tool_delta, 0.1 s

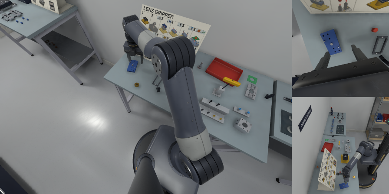R -65 529 521, 1 100 0, 97 -1 -24, 72. Base. Head 30 64. Camera 611, 0 90 44, 100 0 0

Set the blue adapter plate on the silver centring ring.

R510467521500500496500 B500500500 E499500
